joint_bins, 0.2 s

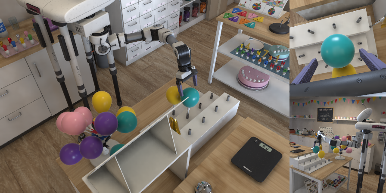R joints -54 94 78 91 93 87 151, 842 70 1065, 29 -5 -96, -14 -99 1, 110. Torso joints 687. Base. Camera 1327 -838 2004, -48 53 -70, 77 63 -5

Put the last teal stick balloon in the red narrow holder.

130 124 133 127 132 123 128 255 128 128 128 128
